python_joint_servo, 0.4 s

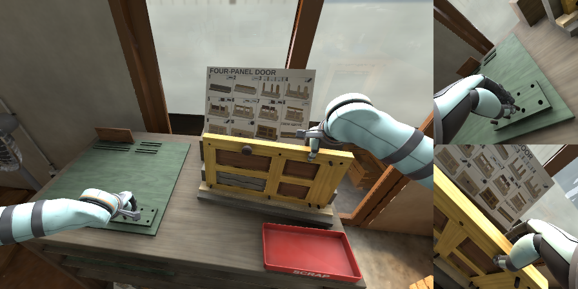R joints 71 45 -50 97 82 -104 91, 567 -130 1094, 0 0 -100, 100 0 0, 17, tips 13 22 104, 20 52 106, 5 52 105. L joints 9 83 -35 130 48 -78 109, 366 376 912, 0 0 -100, -92 -40 0, 1, tips 13 -33 105, 20 -47 105, 6 -46 106. Torso joints 318. Base. Head 14 36. Camera 107 22 1459, 75 20 -63, 25 -97 -1
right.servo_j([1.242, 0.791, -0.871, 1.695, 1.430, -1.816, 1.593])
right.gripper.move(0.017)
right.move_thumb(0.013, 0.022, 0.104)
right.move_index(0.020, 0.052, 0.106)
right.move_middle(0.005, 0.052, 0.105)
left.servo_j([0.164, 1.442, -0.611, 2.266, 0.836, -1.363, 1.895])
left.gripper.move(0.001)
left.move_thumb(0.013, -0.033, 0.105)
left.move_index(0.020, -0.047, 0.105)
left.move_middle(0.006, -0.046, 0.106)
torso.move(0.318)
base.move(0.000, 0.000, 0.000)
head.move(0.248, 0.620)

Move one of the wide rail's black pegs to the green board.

right.servo_j([1.243, 0.791, -0.871, 1.694, 1.431, -1.817, 1.593])
right.gripper.move(0.002)
right.move_thumb(0.015, 0.040, 0.099)
right.move_index(0.018, 0.044, 0.103)
right.move_middle(0.005, 0.043, 0.101)
left.servo_j([0.162, 1.425, -0.617, 2.271, 0.812, -1.386, 1.909])
left.gripper.move(0.000)
left.move_thumb(0.012, -0.037, 0.104)
left.move_index(0.019, -0.045, 0.105)
left.move_middle(0.005, -0.044, 0.105)
